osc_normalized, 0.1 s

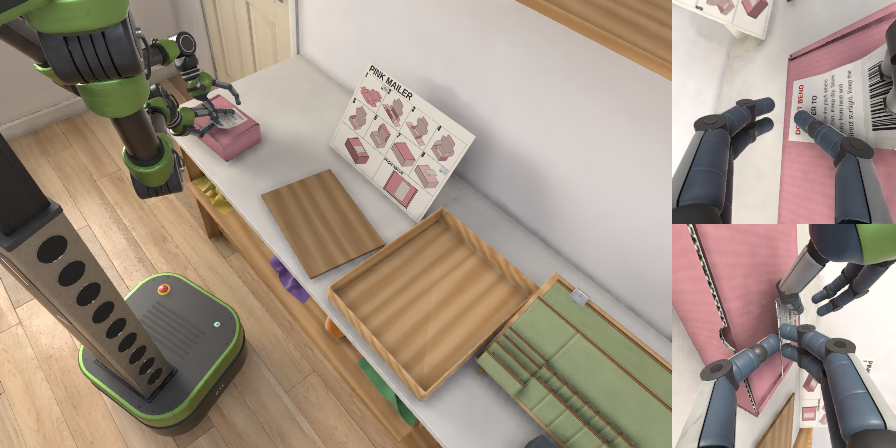R 516 59 98, 86 -19 -47, 46 -11 88, 0, tips 0 -11 143, 12 3 145, -12 2 145. L 608 55 97, 32 -77 -54, -73 17 -67, 20, tips 0 19 146, 12 -18 147, -12 -18 147. Base. Camera -268 -845 1089, 52 29 -80, 53 -85 4

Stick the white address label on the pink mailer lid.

[0.000, 0.000, 0.000, 0.000, 0.000, 0.000, 1.00, 0.000, 0.000, 0.000, 0.000, 0.000, 0.000, 0.000, 0.000, 0.000, -0.027, 0.006, -0.002, -0.010, 0.015, 0.001, 0.63, 0.000, -0.011, -0.005, 0.000, 0.000, 0.000, 0.000, 0.000, 0.000, 0.000, 0.000, 0.000]
